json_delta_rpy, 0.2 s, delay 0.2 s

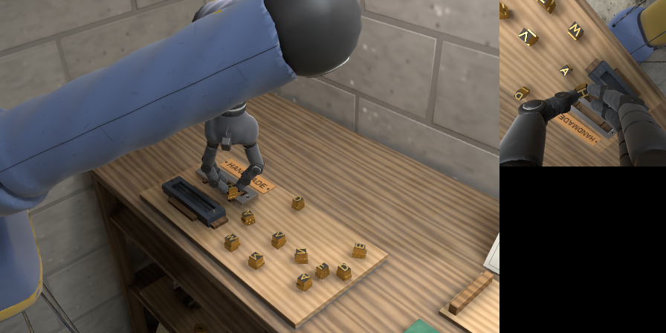R 594 -62 99, -6 1 -100, -81 59 6, 17, tips 0 -18 177, 15 17 179, -15 25 178. Camera 226 -997 829, 33 75 -57, 90 -44 -6

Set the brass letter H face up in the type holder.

{"arm": {"position": {"x": -12.9, "y": 4.6, "z": -5.5}, "rotation": {"roll": 0.1, "pitch": 0.0, "yaw": 6.1}, "grip": 0.01}}
